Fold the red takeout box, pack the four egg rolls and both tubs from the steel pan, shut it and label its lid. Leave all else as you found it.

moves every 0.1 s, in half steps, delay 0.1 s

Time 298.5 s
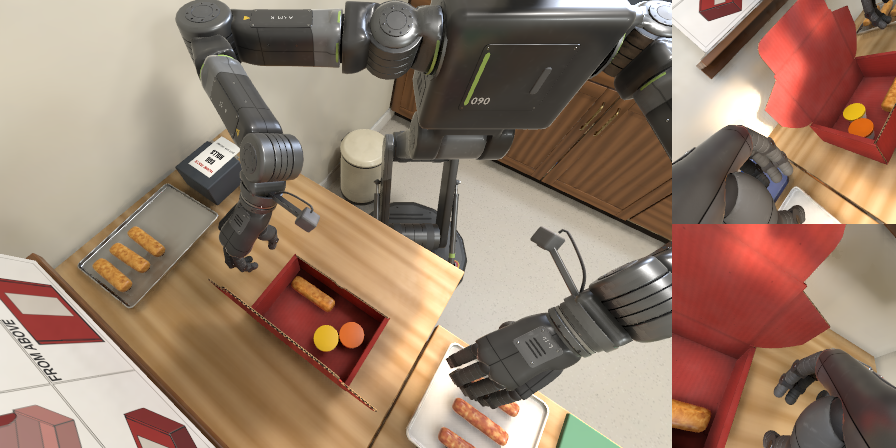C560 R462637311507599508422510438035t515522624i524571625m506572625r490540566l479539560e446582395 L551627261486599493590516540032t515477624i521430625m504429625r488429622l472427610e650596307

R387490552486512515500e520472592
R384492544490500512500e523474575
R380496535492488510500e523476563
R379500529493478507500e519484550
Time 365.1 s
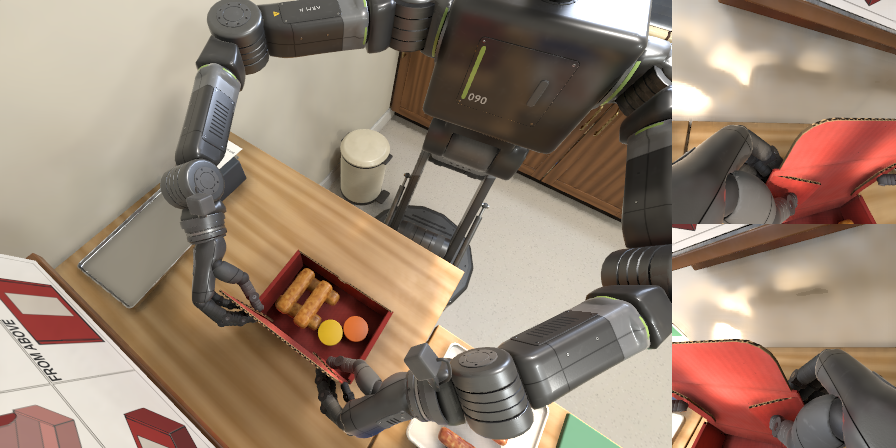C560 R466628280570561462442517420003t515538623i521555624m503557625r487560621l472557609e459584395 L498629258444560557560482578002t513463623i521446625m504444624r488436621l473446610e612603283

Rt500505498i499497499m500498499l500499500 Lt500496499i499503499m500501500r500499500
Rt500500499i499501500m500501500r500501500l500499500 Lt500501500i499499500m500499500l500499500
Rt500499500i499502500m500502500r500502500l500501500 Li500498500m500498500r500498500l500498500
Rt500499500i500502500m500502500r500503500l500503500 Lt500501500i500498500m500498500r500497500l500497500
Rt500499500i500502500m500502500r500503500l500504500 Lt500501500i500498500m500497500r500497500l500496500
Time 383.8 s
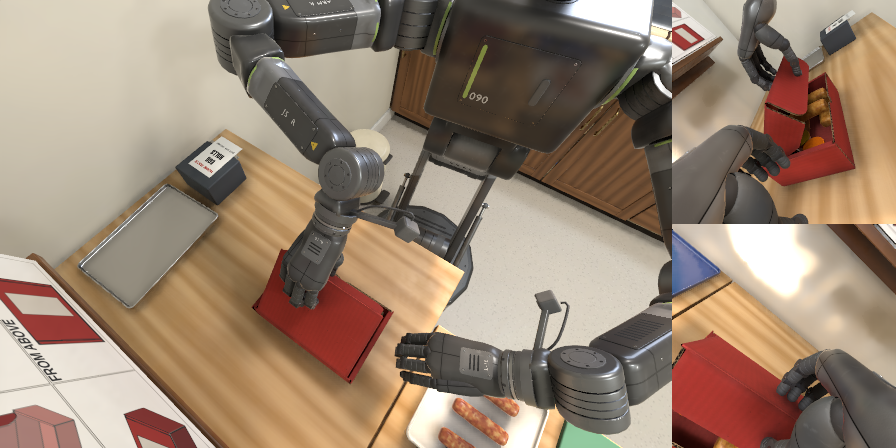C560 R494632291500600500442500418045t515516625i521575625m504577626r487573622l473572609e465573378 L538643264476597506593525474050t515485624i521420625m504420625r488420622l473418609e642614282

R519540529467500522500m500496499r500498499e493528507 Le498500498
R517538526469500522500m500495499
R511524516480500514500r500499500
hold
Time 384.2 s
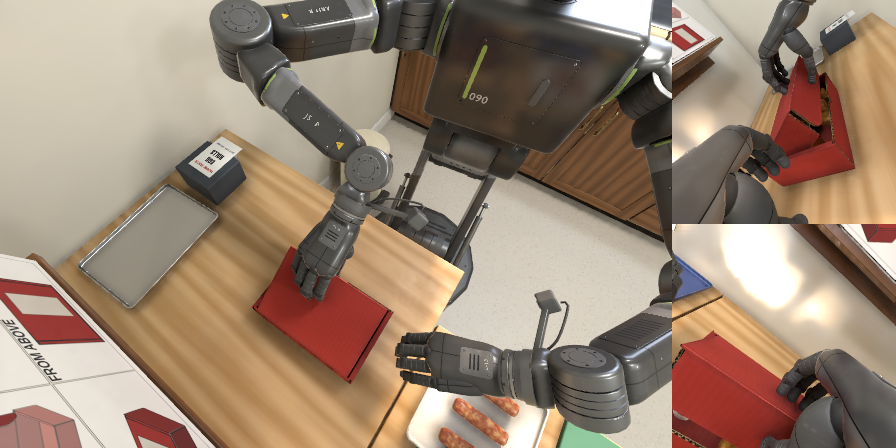C560 R497639296484596478445473421045t515516625i521575625m504577626r487572621l473572609e464580379 L538643264476597506593525474050t515485624i521420625m504420625r488420622l473418609e642614282

hold
R502500502
R502502502
R503508506496502503500
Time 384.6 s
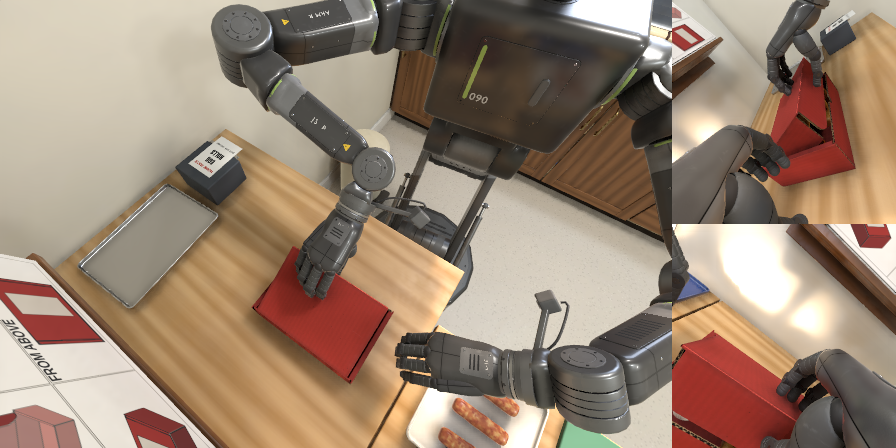C560 R498640296483596476445471422044t515516625i521575625m504576626r487572621l473572609e464580379 L538643264476597506593525474050t515485624i521420625m504420625r488420622l473418609e642614282

R504514510491502506500t500507499
R504518510489500506500
R504516510491500506500
R503510508m500496499
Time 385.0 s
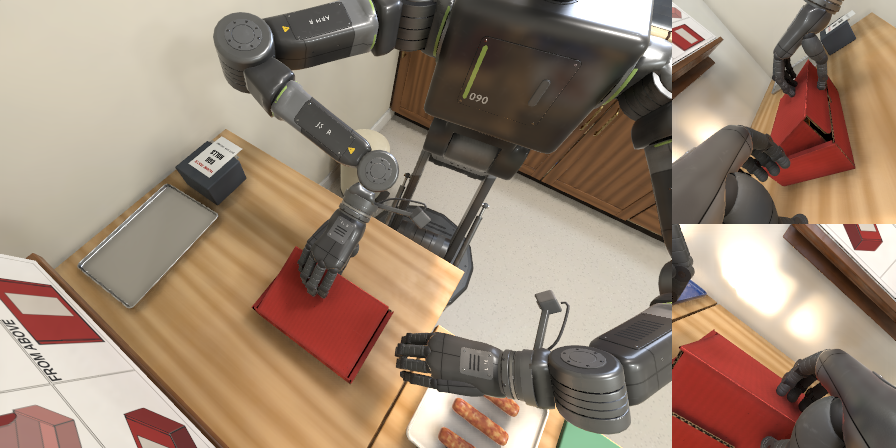C560 R498642297479593471446464424044t515516624i521574625m504576626r487572621l473572609e464583379 L538643264476597506593525474050t515485624i521420625m504420625r488420622l473418609e642614282

hold
hold
Rt500506499i500498500m500494498
R500500502502500500500
R500502502509500494500
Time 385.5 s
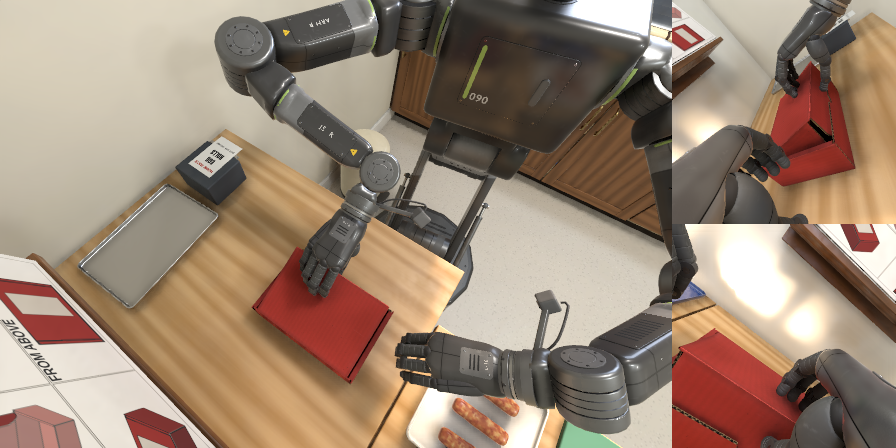C560 R498643297478593470446463425044t515516624i521574625m504577625r487572621l473572609e464584379 L538643264476597506593525474050t515485624i521420625m504420625r488420622l473418609e642614282

R501504504518500487500t500507499m500495499
R503504504522500484500
R503504504522500484500t501506500m500497500e500478500
R502504502522500484500t501506500i500497500m500496500l500499500 Le502494498
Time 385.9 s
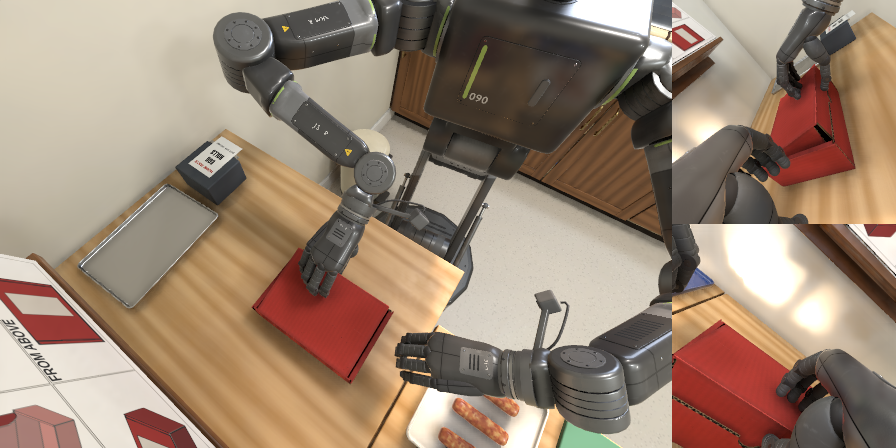C560 R499644298485597480444475421040t515519624i521574625m504575625r487571621l473572609e464582379 L538643264476597506593525474050t515485624i521420625m504420625r488420622l473418609e642614282

R502506500524502484500t501504500i500498500
R502504500524500484500t500502500l500498500
R500508502522500484500t500501500
R500504502512500490500l500498500
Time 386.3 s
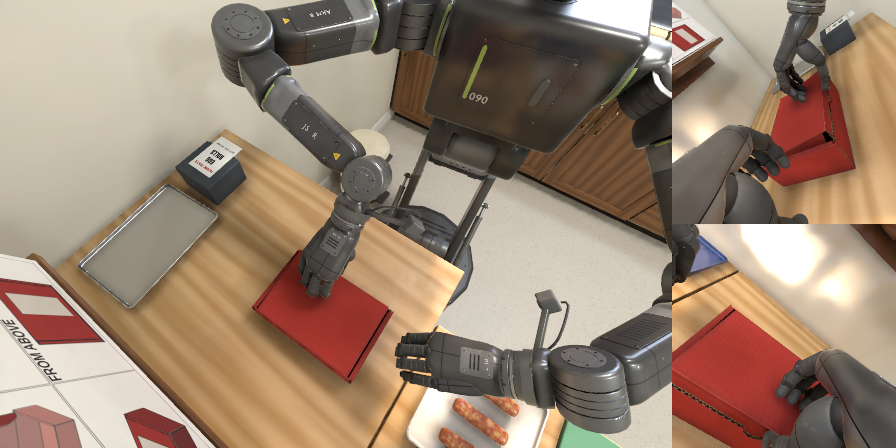C560 R499646298496600496442494419036t515522624i521573625m504573625r487571621l473571609e464579378 L538643264476597506593525474050t515485624i521420625m504420625r488420622l473418609e642613282

Rt500496500i500502500m500503500r500505500l500507500
hold
R502498502500500500500i500503500r500504500
hold
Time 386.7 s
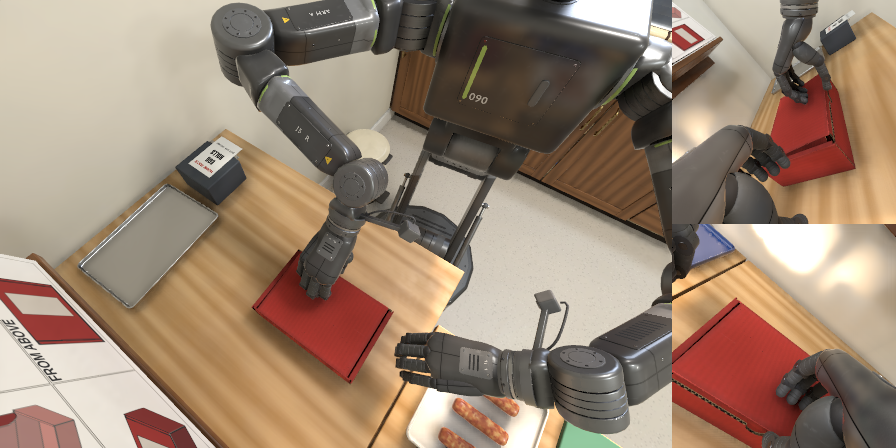C560 R499646299501600501442502419039t515520624i521574625m504574625r487574621l473575609e464578378 L538643264476597506593525474050t515485624i521420625m504420625r488420622l473418609e642613282

R500500500
R500504500504500497500
R500510500507500495500
R500514500511500492500i499501501m500500501
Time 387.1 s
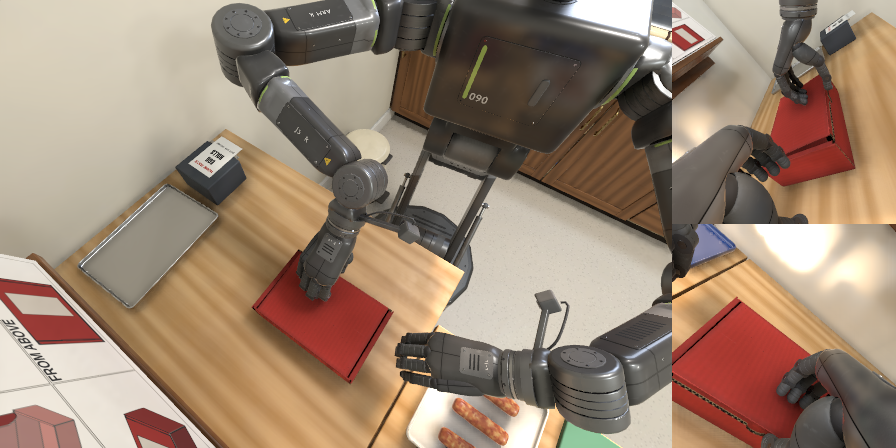C560 R499647298503600504442505419041t515519624i521575625m504575625r487575621l473577609e465579378 L538643264476597506593525474050t515485624i521420625m504420625r488420622l473418609e642613282

R500514502511500492500
hold
R501504504
hold
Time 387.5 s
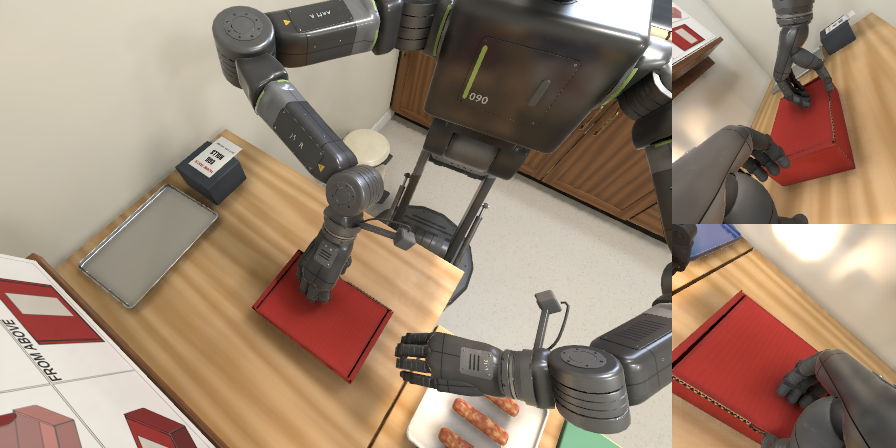C560 R499648298506599508442510419042t515518624i520575626m504575626r487575621l473577609e465579377 L538643264476597506593525474050t515485624i521420625m504420625r488420622l473418609e642613282

Ri501501500
R501502504 L500498502500502498500t500497500i500503500m500503500r500503500l500503500
R501484504 L496492503499506496500t500495500i500508500m500508500r500508500l500506500
R495462507498500502500 L494486503497508492500i500510500m500510500r500505500
R470442515485498509500 L492482503494510491500t500496500i500505500m500505500r500505500l500505500
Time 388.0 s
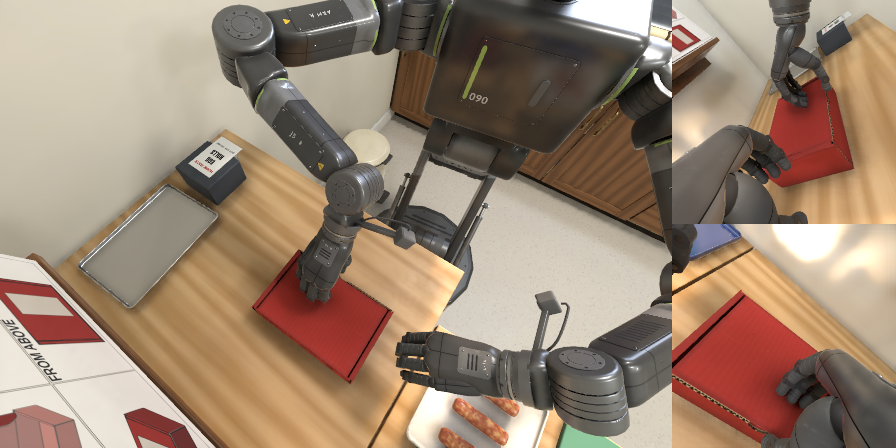C560 R499647299506599508442510419042t515518624i521576626m504575626r487575621l473577609e465579377 L538642264478597507593523471042t515482624i521425625m504425625r488425622l473423609e641613282

R442438526472496517500i500499500 L493484505496510490500t500496500i500504500m500503500r500504500l500505500
R421442534463496523500e469496601 L491482506496510490500t500496500
R409450538458496526500e473506614 L493482505494510491500t499500500i500501500m499500500
R402460541454494528500e477522628 L492482503494510491500t500495499i500504499m500502500
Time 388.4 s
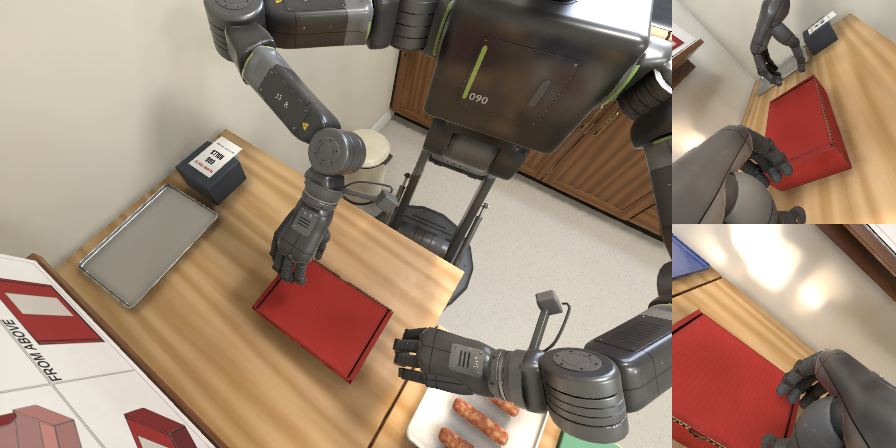C560 R486635303493599487444486418042t515518624i521575626m504575626r487576621l473577609e460576392 L536639265485599505592515464032t515478624i521431625m504430625r488430622l473428609e636609280

R402472541452494529500 L492486503496510490500t500498500i501500500m500501500
R400484542452494529500 L492484501496510490500t500496500i500502500
R400494544452494529500 L492482501496510490500t500500501i500498500
R408502542454496528500 L494486503496510490500
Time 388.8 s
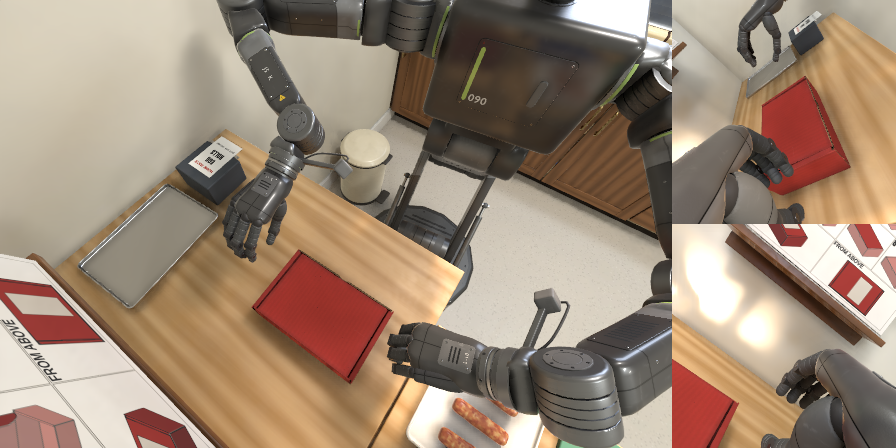C560 R464629311475585455455448428041t515518624i521575626m504575626r487576621l473577609e457583419 L534636265492600502590508457028t515475624i521432625m504431625r488430622l473428609e630605279

R413504539458496526500 L494486501497508492500t500501500
R417506535460494525500e513514542 L494486501497508494500
R416506533462494525500e508508523 L496486501497508492500
R422506530463494523500 L496488503497508492500
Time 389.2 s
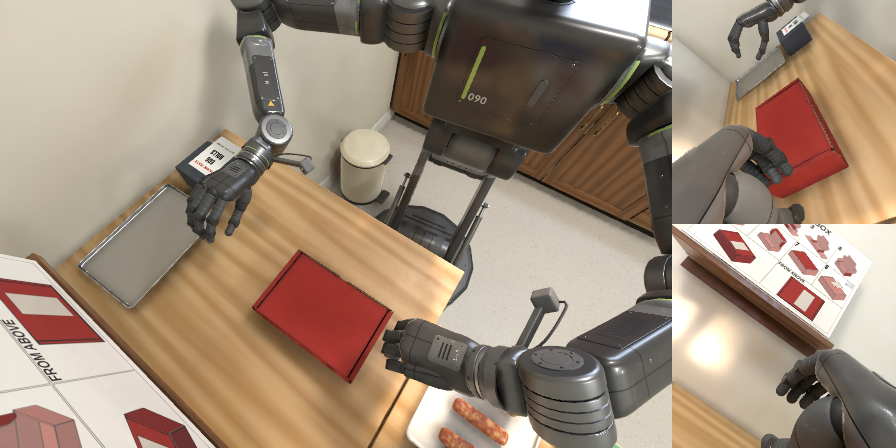C560 R444629318463562431469421446041t515518624i521575626m504575626r487576621l473577609e461589435 L533634265498600501587502451030t515476625i521431625m504431625r488430622l473428609e624601279

R451504521474496517500 L498492502
hold
hold
hold
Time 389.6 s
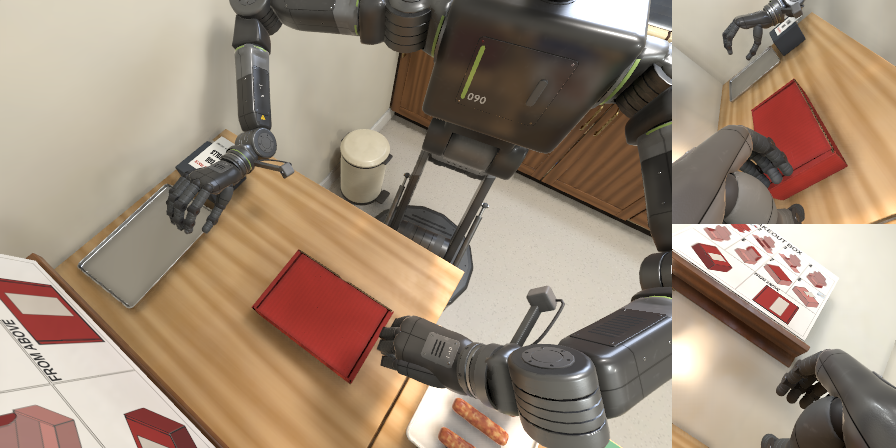C560 R435630321459547422478412458041t515518624i521575626m504575626r487576621l473577609e461590436 L532632266501600499586499449030t515476625i521431625m504431625r488430622l473428609e621599279

hold
hold
R500498502
L504498499 B500500499
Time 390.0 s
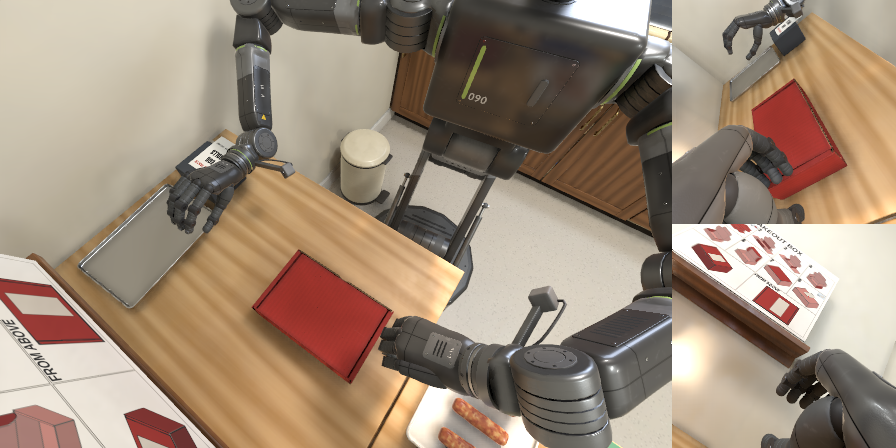C560 R435630321459547422478412458041t515518624i521575626m504575626r487576621l473577609e461590436 L532632265501600499586499449030t515476625i521431625m504431625r488430622l473428609e621599279

L506498497 B500501497
L510498496500498500500 B499501495
L511498496 B499502494
L511498496500496500500 B499502493
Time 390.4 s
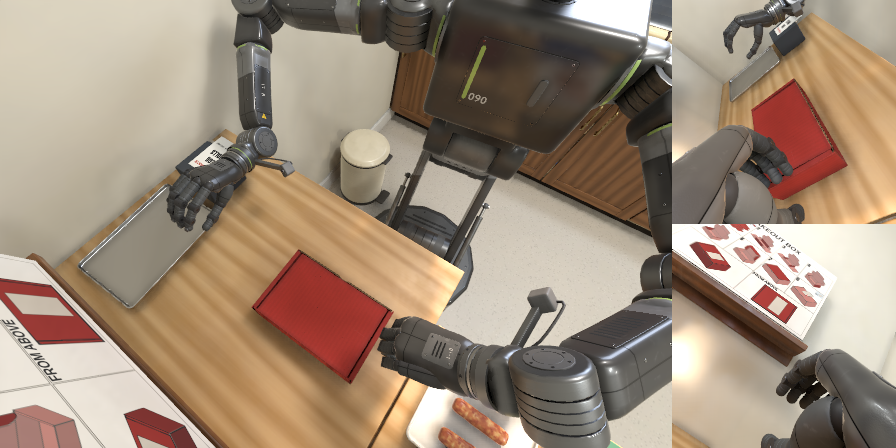C560 R435630323458547422478412458041t515518624i521575626m504575626r487576621l473577609e462590437 L532633265501600499586499448030t515476625i521431625m504431625r488430622l473428609e621599279

L513498494500496500500 B499502491
L515498491500496500500 B499503489
L517496491500496500500 B499503488
L519498491500494500500 B498503487
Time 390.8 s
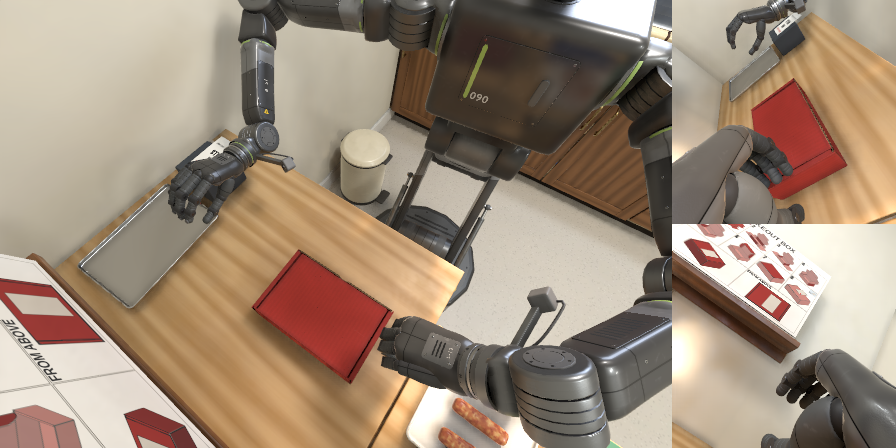C560 R434630328456547424476412459041t515518624i521575626m504575626r487576621l473577609e465590441 L532632265501600499586499448030t515476625i521431625m504431625r488430622l473428609e621599277

L521498490500494500500 B498504486
L523498490500494500500 B498505484
L524496486500492500500 B498504483
L524498486500492500500 B498504482
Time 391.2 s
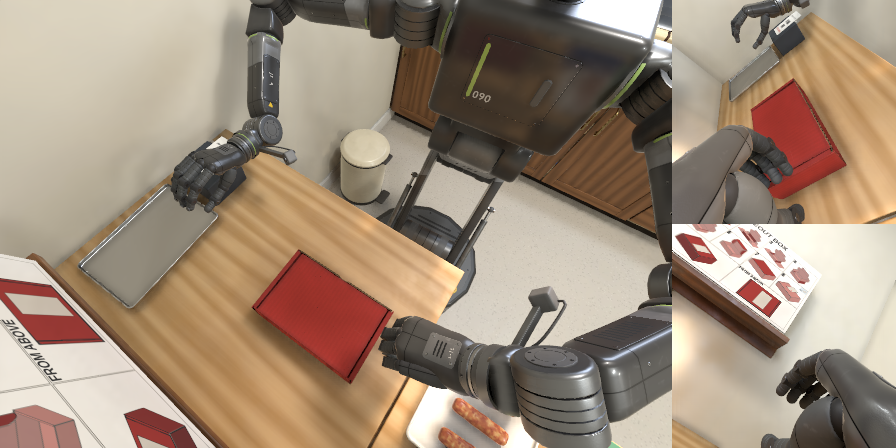C560 R434630334453547426475412460041t515518624i521575626m504575626r487576621l473577609e468590445 L533633265502600499586498448030t515476625i521431625m504431625r488430622l473428609e622599276

L524498486500492500500 B498505481
L526498485500492500500 B498506480
L529498483500492502500 B498506479
L529498483500492502500e532496495 B497506478
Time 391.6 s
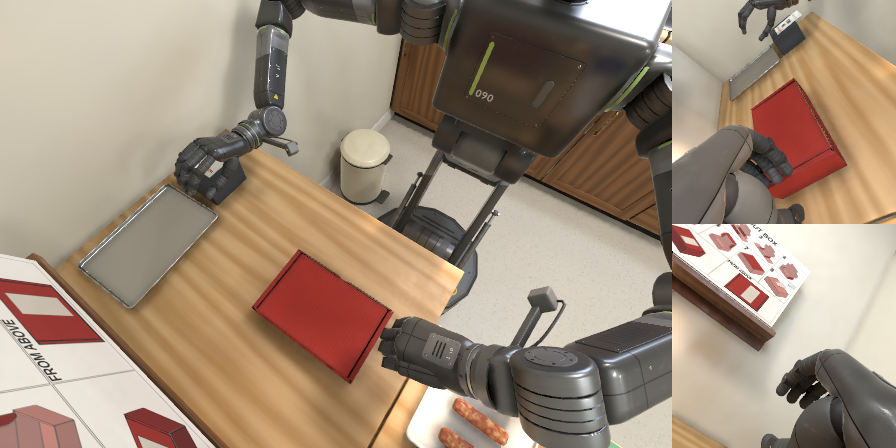C560 R433630343449547429472412461041t515518624i521575626m504575626r487576621l473577609e474590452 L532632265502600499586498449030t515476625i521431625m504431625r488430622l473428609e623600273

L531498482500490500500 B497505477
L532496484498490500500 B497506477
L530498485500490500500 B497506477
L531500480500490500500 B497506476
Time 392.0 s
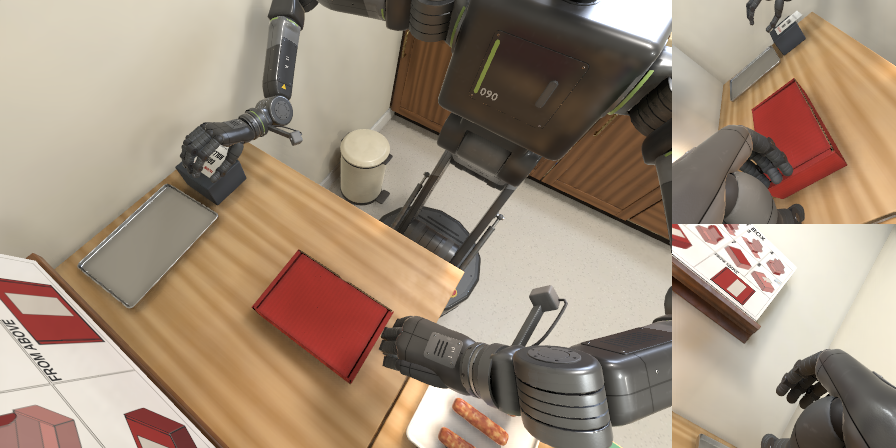C560 R433630354444547432470412463041t515518624i521575626m504575626r487576621l473577609e481590460 L533632265501600499586499449030t515476625i521431625m504431625r488430622l473428609e625599269

L533500480500490500500 B498506475
L531498480500490500500 B498507475
L531498480500490500500 B497507475
L533498480500490500500 B497506475
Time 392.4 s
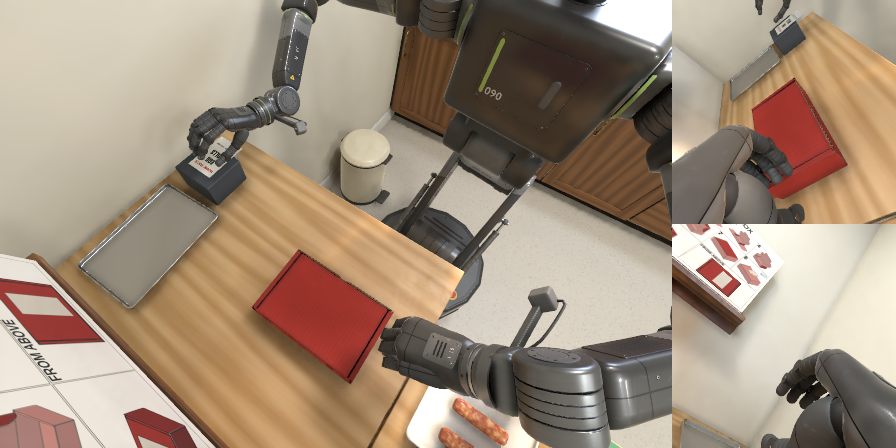C560 R434630365439547437467412466041t515518624i521575626m504575626r487576621l473577609e490590467 L532633265501600499586499449030t515476625i521431625m504431625r488430622l473428609e625600265

L533496482500490500500 B497506476
L531498482500490500500 B497507476
L531498482500490500500 B497507476
L533498480500490500500 B497506476
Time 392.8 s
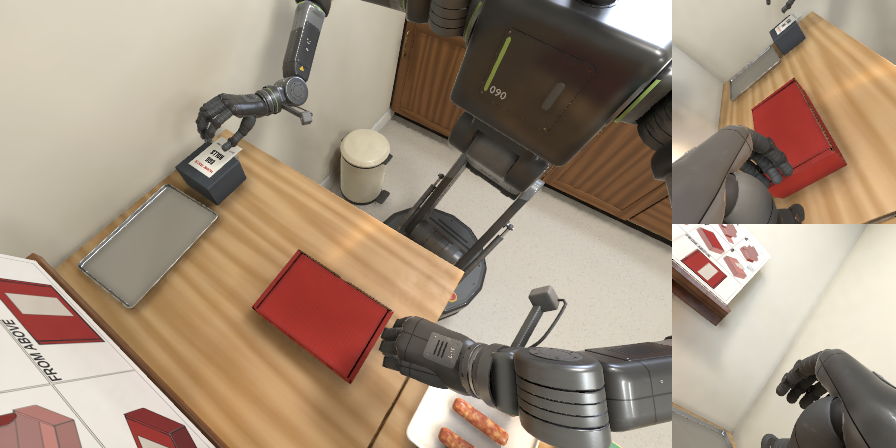C560 R436630378434547442464412469041t515518624i521575626m504575626r487576621l473577609e501590476 L533632265501600499586498449030t515476625i521431625m504431625r488430622l473428609e626600260

L531498480500490500500 B497506476
L529500483500492500500 B497506477
L528498485500492500500 B498506478
L528498483500492500500 B498505479
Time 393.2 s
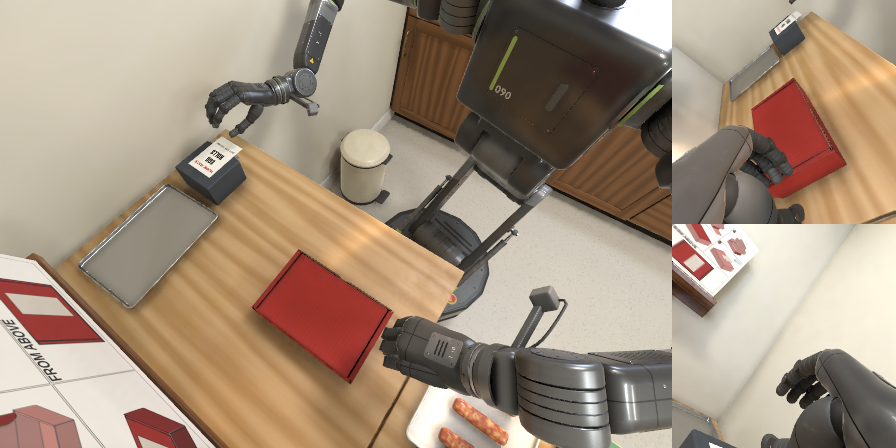C560 R439630389430547447462412471041t515518624i521575626m504575626r487576621l473577609e510590481 L533632265501600499586498449030t515476625i521431625m504431625r488430622l473428609e627600257

L526498483500492500500 B498505479
L526498483500492500500e530490495 B497505480
L526498485500492500500 B498505481
L524498486500492500500 B498505483
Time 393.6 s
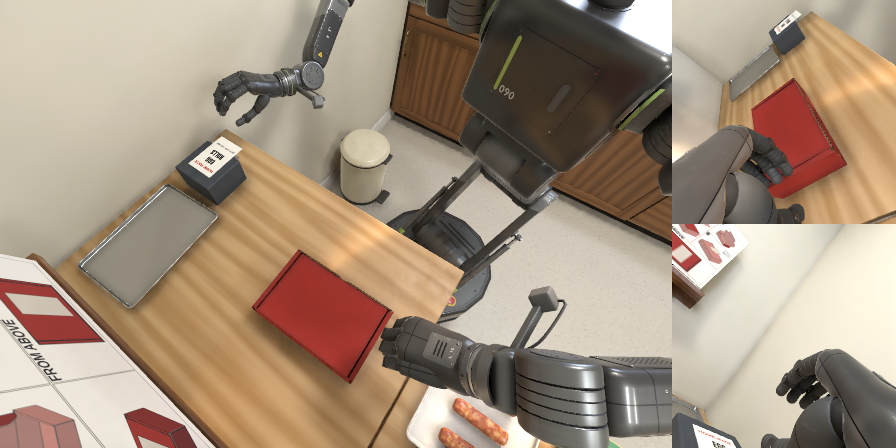C560 R441630398427547451461412473041t515518624i521575626m504575626r487576621l473577609e519590486 L533632265501600499586498448030t515476625i521431625m504431625r488430622l473428609e627599253

L520500486502492500500 B498504484
L518498487502494500500 B498504485
L519498491500496500500 B498504486
L517498491500496500500 B499503487
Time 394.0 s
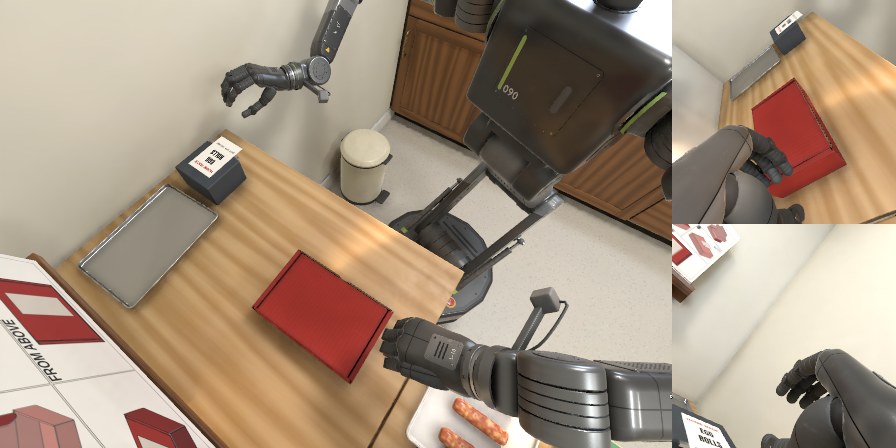C560 R444630403425547454460412475041t515518624i521575626m504575626r487576621l473577609e524590488 L533632265501600499586499449030t515476625i521431625m504431625r488430622l473428609e627599252

L516498489500494500500 B499503488
L513498492 B499503490
L511500494500496500500 B499502492
L509500494 B499501493
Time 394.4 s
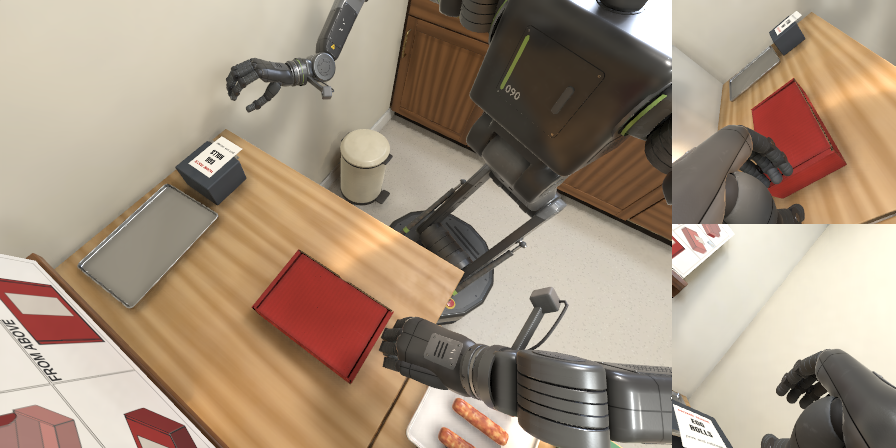C560 R445630408423547457459412476041t515518624i521575626m504575626r487576621l473577609e529590490 L533632265501600499586499448030t515476625i521431625m504431625r488430622l473428609e627598250

L508498497500498500500 B499501495
B499501496
L504498497
hold
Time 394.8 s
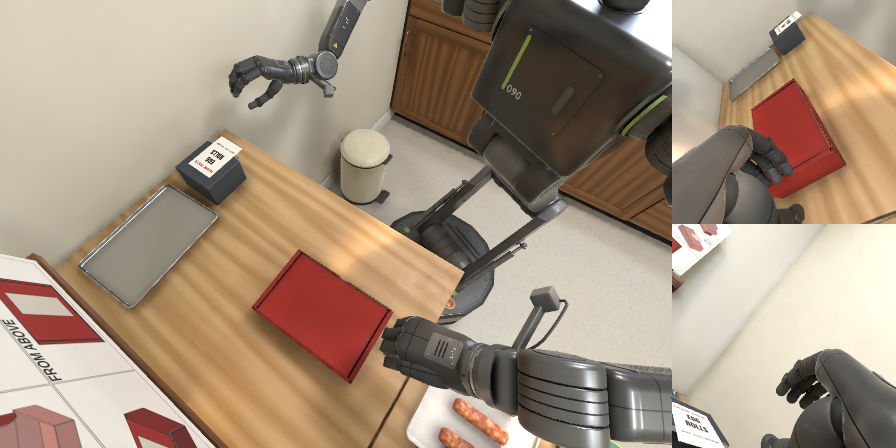C560 R447630411423547458459412477041t515518624i521575626m504575626r487576621l473577609e531590492 L533632265501600499586499448030t515476625i521431625m504431625r488430622l473428609e627598249

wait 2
Ri500501500
Rt500496501i500506501m500503500r500497499
Rt500485502i501513502m500512501r501484492l501491498
Rt500478501i502524500m501523501r502468473l505471487
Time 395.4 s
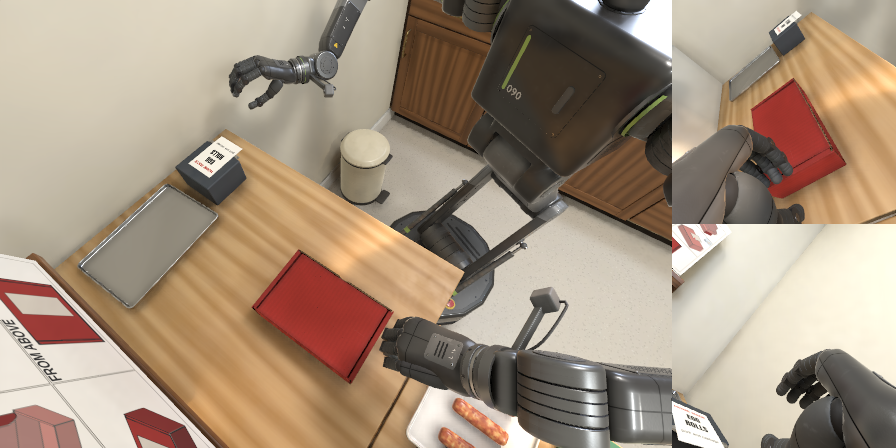C560 R446630410423547458459412477043t515518624i521576626m504575626r487575621l473577609e531590492 L533632265501600499586499448030t515476625i521431625m504431625r488430622l473428609e627598249

Rt500477498i502523498m502525500r502469455l507462466
Rt500483497i501515498m502520499r502482456l504474456
Ri501508498r501495475l502490467
Rm500504499r500500493l500500483
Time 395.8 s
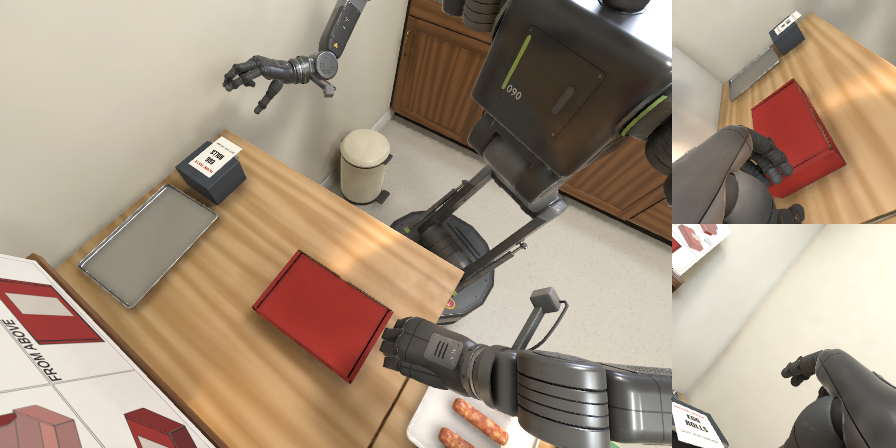C560 R446630410423547458459412477095t515493624i523603625m506602626r490540578l479538577e531590492 L533632265501600499586499448030t515476625i521431625m504431625r488430622l473428609e627598249

Rm500501499r500500498
R499508496t500507501i500495501m500496499r500501496l500501497
R493538485t500511501i500489501m500491500
R487566472500502500500t500512501i500488501m500488500
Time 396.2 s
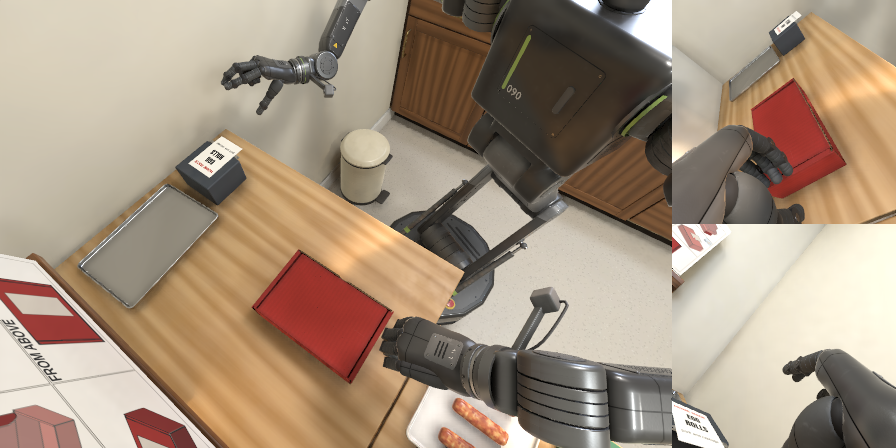C560 R446631410423547458459412477096t515492624i524602625m506604625r490540567l479539560e529591490 L533632265501600499586499448030t515476625i521431625m504431625r488430622l473428609e627598249

R484574464t500512500i500489500m500488500
R481568463500502500500t500512500i500489500m500488500
R480552465t500513500i500490500m500488500
R483536471t500514500i500490500m500488500
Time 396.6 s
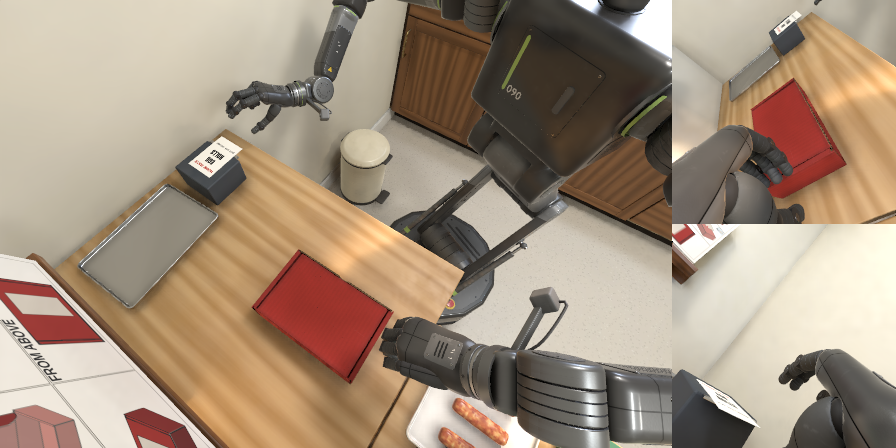C560 R443645404422547458458412478069t515505624i524589626m506590625r490540566l479539560e522597482 L533633265501600499586498448030t515476625i521431625m504431625r488430622l473428609e627598249

R491514485t500512500i500489500m500488500
R499502496t500510500i500489500m500488500
Rt500499500i500499500m500499500
Rt500508499i500496499m500496499r500500499l500500499
